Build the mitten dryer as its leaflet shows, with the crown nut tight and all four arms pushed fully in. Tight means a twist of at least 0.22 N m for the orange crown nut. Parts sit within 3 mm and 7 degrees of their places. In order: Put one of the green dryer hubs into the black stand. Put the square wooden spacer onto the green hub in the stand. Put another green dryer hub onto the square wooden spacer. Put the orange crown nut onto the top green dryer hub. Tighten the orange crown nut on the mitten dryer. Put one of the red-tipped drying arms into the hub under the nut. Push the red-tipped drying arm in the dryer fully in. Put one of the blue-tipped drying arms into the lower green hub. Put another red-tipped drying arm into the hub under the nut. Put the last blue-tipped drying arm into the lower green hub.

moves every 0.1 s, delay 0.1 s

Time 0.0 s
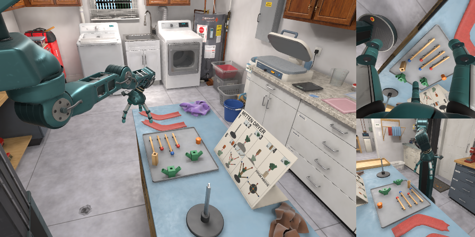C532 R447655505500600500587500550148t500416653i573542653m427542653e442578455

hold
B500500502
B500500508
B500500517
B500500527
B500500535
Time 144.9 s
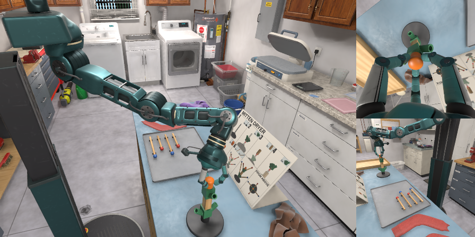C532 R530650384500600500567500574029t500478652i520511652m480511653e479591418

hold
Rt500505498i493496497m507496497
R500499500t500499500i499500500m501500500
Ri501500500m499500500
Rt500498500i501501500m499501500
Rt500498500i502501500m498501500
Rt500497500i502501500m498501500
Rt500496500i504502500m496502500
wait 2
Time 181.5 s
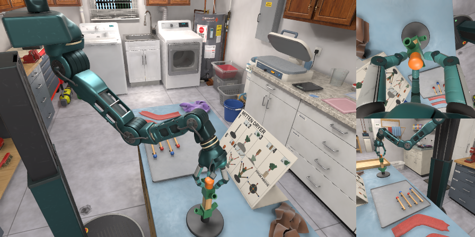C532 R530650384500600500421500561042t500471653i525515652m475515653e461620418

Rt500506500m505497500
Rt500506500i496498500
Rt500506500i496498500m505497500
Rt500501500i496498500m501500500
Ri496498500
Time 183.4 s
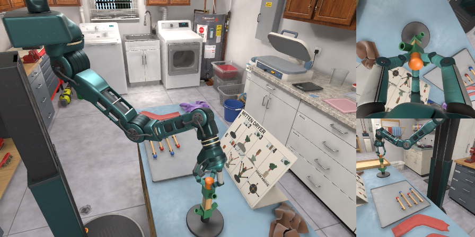C532 R530650384500600500452500588029t500478653i520511652m480512652e464618421

hold
R500499500500511500500
R500499501500522500500
R500500501500527500500
R500499501500526500500
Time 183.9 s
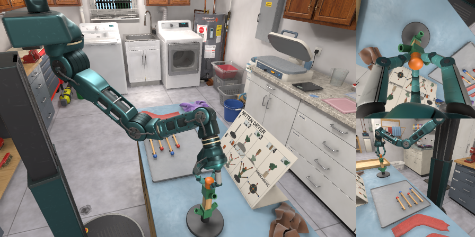C532 R530650384500600500472500596029t500478653i520511652m480512652e467615421

R500499500500516501500i486492494m515490493
Rt500514494i485492493m516490492
R500499500500501500500t500512495i487493494m514491493
Rm514491493
Rm514491493
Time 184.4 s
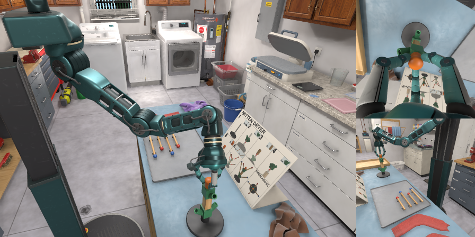C532 R530650384500600500492500600029t500478653i520511652m480512652e469612422

R500499500500501500500m514491493
R500499500500511500500
R500499500500522500500
R500499500500527500500
R500499500500525500500
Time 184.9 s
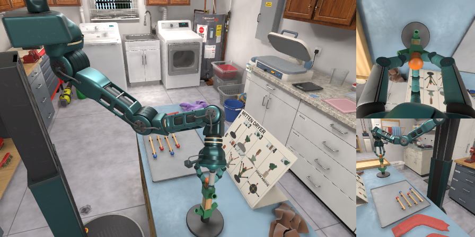C532 R530650384500600500518500598029t500478653i520511652m480512652e472607421

R500499500500516500500t500513495i486492493m515490493
R500499500500506500500t500513494i485491492m516490492
Rt500515493i483490491m518489491
Rt500512495i487493493m514491493
R500499500500502500500m514491493
R500499500500511500500m514491493
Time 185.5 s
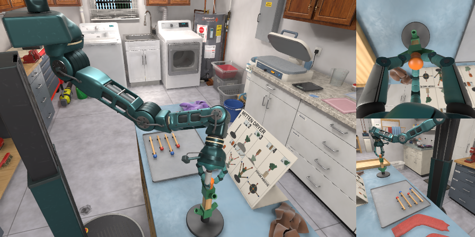C532 R530650384500600500532500595028t500478653i520511652m480512653e474604421

R500499500500521500500m514491493
R500500500500527500500
R501499500500526500500i486492493m515490493
R500499500500516500500t500514494i484491492m516489492
Rt500516493i482490491m518488490
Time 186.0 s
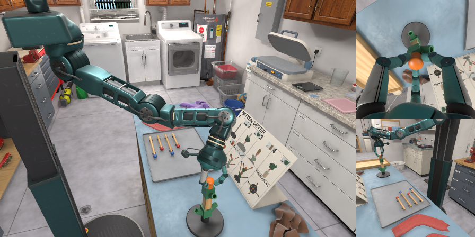C532 R530650384500600500565500576028t500478653i520511652m480512653e479592418

Ri481489490m519488489
Rt500512495i487493494m513491493
Rt500509497i490494496m510493496
Rt500503499i497498499m504498499
Rt500499500i501500500m499500500
hold
R500500501t500498499i501501499m499501499
Rt500498499i502501499m498501499
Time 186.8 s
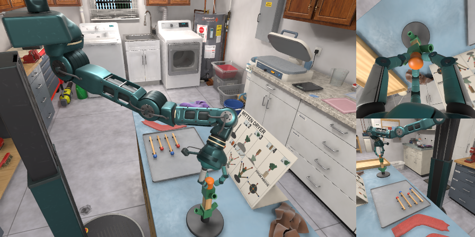C532 R530650384500600500567500575032t500476653i521512652m478512653e479592418

Rt500494500i505503500m496503500
Rt500495500
Ri502501501m498501500
Rt500499500
hold
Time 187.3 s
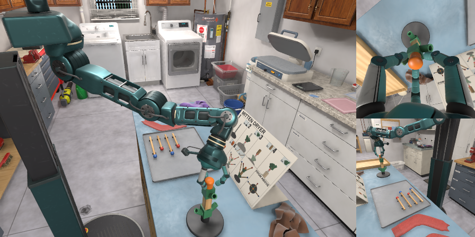C532 R530650384500600500567500575041t500471653i525514653m475514652e479592418

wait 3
R500500500500484500500
R500500500500467500500
R499501501500457500500
R500500501500451500500
R499500501500447500500
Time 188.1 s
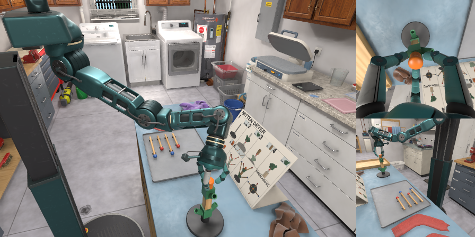C532 R530650384500600501523499597041t500471653i525514653m475514652e472608421

R499500500500445500500
R499501499500445500500
R499500499500445500500
R499500499500454499500
R500500499500474499500
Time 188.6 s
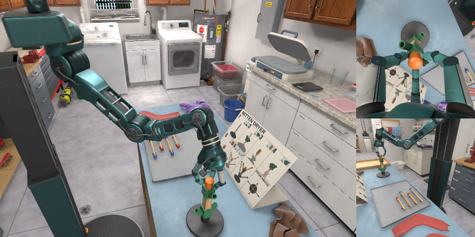C532 R530650384500600500426500567041t500471653i525514653m475514652e462620419

hold
hold
hold
Rt500505500i496498500m503498500
Ri495497500m504498500
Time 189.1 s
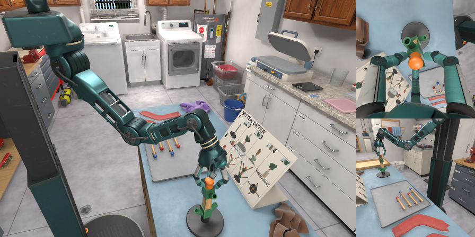C532 R530650384500600500421500562040t500471653i524514653m475514652e461620419

Rt500506500
Rt500505500i495497500m504498500
Rt500506500i495497500m504498500
Rt500500499i499500499m501499500
Rt500508496i490494495m508495496
Rt500516492i481489489m518489490
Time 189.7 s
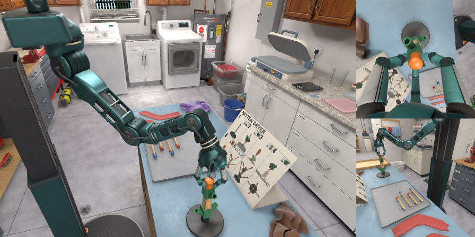C532 R530650384500600500421500562031t500476653i521512653m479512653e461620419

Rt500523489i472484483m526485484
hold
Rt500520490i475486485m523487486
Rt500515493i482489490m517490491
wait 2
R500499500500510500500
R500499500500520500500
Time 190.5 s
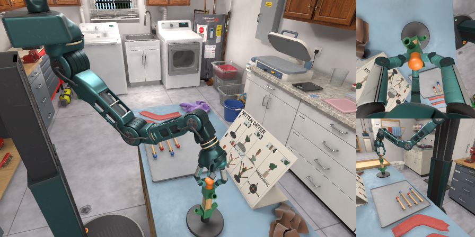C532 R530650384500600501425500566028t500478652i519511652m481511652e461620419

R500499500500524500500
R500499500499524500500
R500498500499524500500t500516493i480488489m519489490
R500498500500523500500i482489490m517490491
R500498499500515500500
